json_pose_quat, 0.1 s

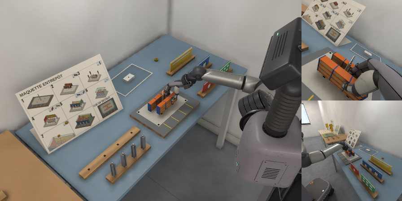R 394 -449 815, 21 33 -92, 88 -48 2, 15, tips 13 26 104, 18 54 105, 3 54 105, -11 53 102. Base. Camera 310 604 1809, 12 -71 -69, -99 -16 -1
{"arm": {"position": [0.394, -0.449, 0.815], "rotation": [0.091, -0.843, -0.500, -0.177], "gripper": 0.015, "thumb": [0.013, 0.026, 0.104], "index": [0.018, 0.054, 0.105], "middle": [0.003, 0.054, 0.105], "ring": [-0.011, 0.053, 0.102]}, "base": [0.000, 0.000, 0.000]}

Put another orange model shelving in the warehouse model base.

{"arm": {"position": [0.394, -0.448, 0.811], "rotation": [0.084, -0.840, -0.507, -0.176], "gripper": 0.000, "thumb": [0.011, 0.042, 0.099], "index": [0.017, 0.043, 0.102], "middle": [0.004, 0.049, 0.104], "ring": [-0.010, 0.049, 0.100]}, "base": [0.000, 0.000, 0.001]}
